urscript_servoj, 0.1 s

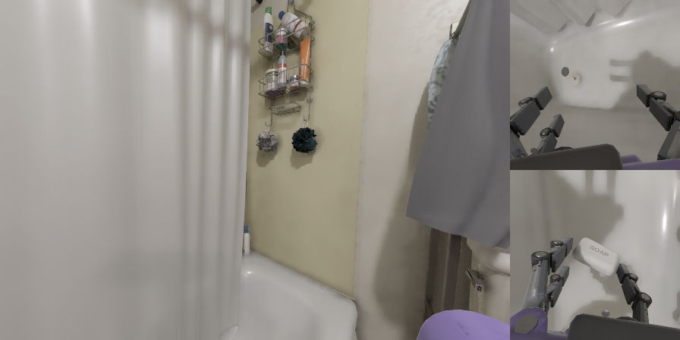R joints 62 46 -23 81 57 -70 -53, 649 -191 240, 7 29 -95, 97 -25 0, 83. L joints 58 7 -26 105 -29 -105 36, 603 40 363, 43 35 -83, 17 -94 -31, 128. Torso joints 58. Head -50 5. Camera 282 -70 1024, 64 -76 -9, -77 -64 0
servoj([1.0772, 0.8049, -0.4030, 1.4131, 0.9962, -1.2189, -0.9165]) # right
rq_move(90) # right
servoj([1.0102, 0.1173, -0.4571, 1.8409, -0.5045, -1.8325, 0.6356]) # left
rq_move(0) # left
set_torso([0.058])
set_head([-0.8727, 0.0880])

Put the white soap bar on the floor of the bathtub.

servoj([1.1124, 0.7308, -0.4572, 1.2441, 0.9833, -1.1316, -1.0561]) # right
rq_move(112) # right
servoj([1.0096, 0.1177, -0.4566, 1.8406, -0.5039, -1.8311, 0.6360]) # left
